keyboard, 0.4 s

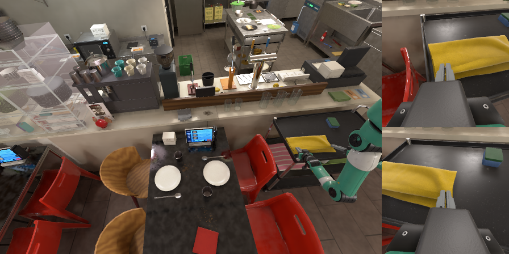R 1031 1136 654, -25 56 79, 97 11 23, 3. L 760 1139 642, 16 56 81, 99 -10 -12, 3. Base. Camera 2026, -6 78 62, 100 7 0

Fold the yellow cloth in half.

R> d2 s4 z14 L> a2 s4 z15
